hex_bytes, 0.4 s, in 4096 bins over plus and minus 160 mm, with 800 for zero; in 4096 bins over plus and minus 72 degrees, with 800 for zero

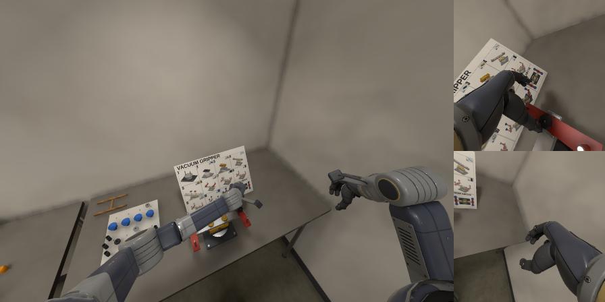R 365 434 299, 0 100 0, 33 0 94, 44, tips 15 18 124, 24 76 125, 6 76 125, -10 40 66, -22 39 59. L 69 669 467, 4 99 16, -27 17 -95, 96, tips 10 13 122, 24 -100 126, 7 -99 126, -10 -40 66, -22 -39 60. Base. Camera 804, 0 61 79, 100 0 0

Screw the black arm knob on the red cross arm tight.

7FA80A8088008008008A28008008008008008008008008008008008008008008008A07C78018007ED78F2208267CE80A800800800800800800800800800800800800800800800
